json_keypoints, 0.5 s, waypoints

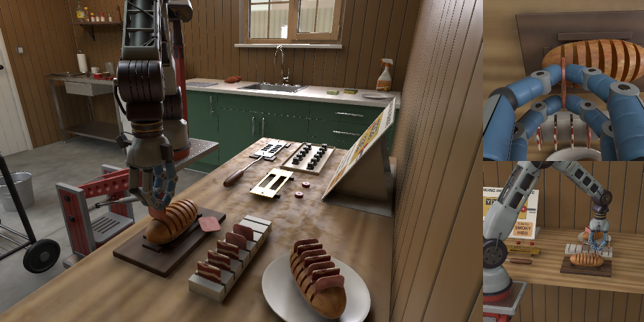R 610 -428 126, 0 0 -100, 0 100 0, 0, tips 18 -8 147, 18 8 146, -18 8 146, -18 -9 146. Camera 1030 -850 446, -42 83 -37, 89 45 1
{"arm": {"points": [609.8, -428.5, 246.1, 609.8, -438.5, 126.1, 609.8, -418.5, 126.1], "thumb": [18.4, -7.5, 146.5], "index": [18.4, 8.5, 146.1], "middle": [-18.4, 7.6, 146.4], "ring": [-18.4, -8.5, 146.3]}}

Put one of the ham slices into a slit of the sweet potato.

{"arm": {"points": [610.0, -429.7, 232.2, 610.0, -439.7, 112.2, 610.0, -419.7, 112.2], "thumb": [18.4, -0.2, 143.4], "index": [18.4, -0.7, 142.2], "middle": [-18.4, -2.0, 142.4], "ring": [-18.4, -0.2, 143.1]}}
